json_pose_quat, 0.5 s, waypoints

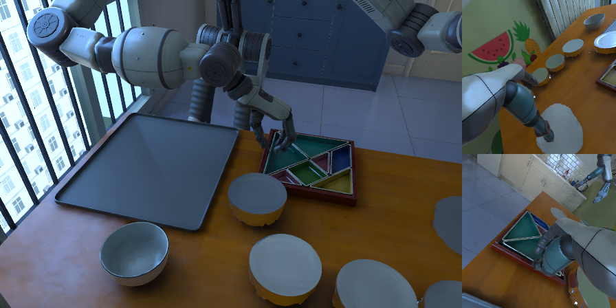R 361 302 62, -1 8 -100, -15 99 8, 16, tips 22 40 153, 30 76 155, 5 76 154. L 420 764 229, 0 0 -100, -98 18 0, 119, tips 21 13 152, 30 -130 154, 6 -130 154. Camera 1086 469 596, -74 -29 -62, -38 93 2
{"right": {"position": [0.361, 0.302, 0.062], "rotation": [0.000, -0.075, 0.996, 0.042], "gripper": 0.016, "thumb": [0.022, 0.040, 0.153], "index": [0.030, 0.076, 0.155], "middle": [0.005, 0.076, 0.154]}, "left": {"position": [0.420, 0.764, 0.229], "rotation": [0.001, -0.642, 0.767, 0.001], "gripper": 0.119, "thumb": [0.021, 0.013, 0.152], "index": [0.030, -0.130, 0.154], "middle": [0.006, -0.130, 0.154]}}

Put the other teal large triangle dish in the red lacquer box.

{"right": {"position": [0.365, 0.290, 0.104], "rotation": [-0.002, -0.067, 0.997, 0.038], "gripper": 0.054, "thumb": [0.022, 0.019, 0.153], "index": [0.030, 0.097, 0.155], "middle": [0.005, 0.097, 0.154]}}
